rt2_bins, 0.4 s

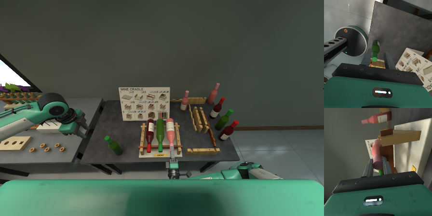R 386 -63 118, 100 3 3, 3 0 -100, 26. L 400 399 322, 0 0 -100, 99 10 0, 37. Base. Head 0 49. Camera 132 2 827, 65 0 -76, 0 -100 0

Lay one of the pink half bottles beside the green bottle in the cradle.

0 129 128 127 128 132 127 255 128 128 128 128 128 128 168 128 128 128 128 128
